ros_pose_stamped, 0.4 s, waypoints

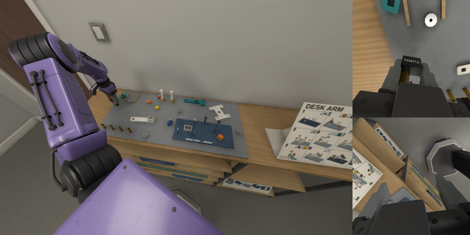R 391 -335 301, 0 0 -100, -99 10 0, 94. L 353 686 88, 0 0 -100, 6 -100 0, 39. Base. Head 34 52. Camera 113 42 615, 52 34 -78, 56 -83 0
right_pose: {position: {x: 0.3907, y: -0.3355, z: 0.3014}, orientation: {x: 0.669, y: -0.743, z: 0.000, w: 0.000}}
right_gripper: {position: 0.0940}
left_pose: {position: {x: 0.3531, y: 0.6862, z: 0.0881}, orientation: {x: -1.000, y: -0.030, z: 0.001, w: 0.001}}
left_gripper: {position: 0.0389}
base: {forward: 0.0000, left: 0.0000, turn_left: 0.000}
head: {pan: 0.589, tilt: 0.901}

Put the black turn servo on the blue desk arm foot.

right_pose: {position: {x: 0.3906, y: -0.3352, z: 0.3015}, orientation: {x: 0.669, y: -0.743, z: 0.000, w: 0.000}}
left_pose: {position: {x: 0.3863, y: 0.5467, z: 0.1062}, orientation: {x: -0.997, y: -0.080, z: 0.001, w: -0.002}}
left_gripper: {position: 0.0291}
